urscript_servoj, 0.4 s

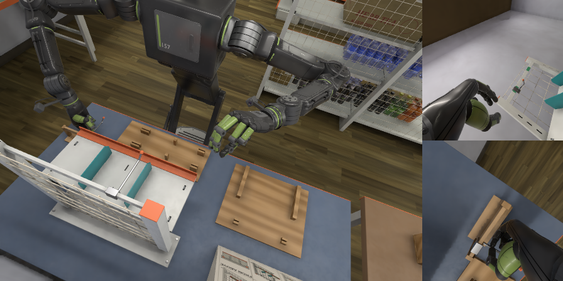R joints 74 72 -112 109 90 -39 125, 381 -247 840, 12 86 -50, 1 -50 -86, 0, tips 18 37 106, 20 52 108, 6 44 67, -9 40 59, -21 40 54. L joints 137 103 -134 129 154 -5 -90, 458 282 1199, 83 -30 -48, -27 53 -80, 22, tips 15 -28 124, 24 -65 126, 6 -65 125, -10 -40 66, -21 -39 59. Torso joints 471. Base. Camera 734 313 1632, -55 -11 -83, -36 93 11
servoj([1.2971, 1.2525, -1.9512, 1.8995, 1.5762, -0.6775, 2.1885]) # right
rq_move(255) # right
set_thumb([0.018, 0.037, 0.106]) # right
set_index([0.020, 0.052, 0.108]) # right
set_middle([0.006, 0.044, 0.067]) # right
set_ring([-0.009, 0.040, 0.059]) # right
set_little([-0.021, 0.040, 0.054]) # right
servoj([2.3933, 1.7948, -2.3384, 2.2439, 2.6821, -0.0926, -1.5751]) # left
rq_move(198) # left
set_thumb([0.015, -0.028, 0.124]) # left
set_index([0.024, -0.065, 0.126]) # left
set_middle([0.006, -0.065, 0.125]) # left
set_ring([-0.010, -0.040, 0.066]) # left
set_little([-0.021, -0.039, 0.059]) # left
set_torso([0.471])
set_base([0.000, 0.000, 0.0000])

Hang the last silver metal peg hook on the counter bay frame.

servoj([1.3057, 1.2582, -1.9448, 1.9080, 1.5786, -0.6909, 2.1917]) # right
set_thumb([0.018, 0.041, 0.104]) # right
set_index([0.020, 0.048, 0.105]) # right
set_middle([0.006, 0.044, 0.064]) # right
set_ring([-0.010, 0.041, 0.057]) # right
set_little([-0.021, 0.041, 0.051]) # right
servoj([2.3941, 1.7946, -2.3392, 2.2436, 2.6823, -0.0925, -1.5753]) # left
rq_move(197) # left
set_index([0.024, -0.065, 0.125]) # left
set_ring([-0.010, -0.040, 0.065]) # left
set_little([-0.021, -0.039, 0.060]) # left
set_base([0.000, 0.000, 0.0001])
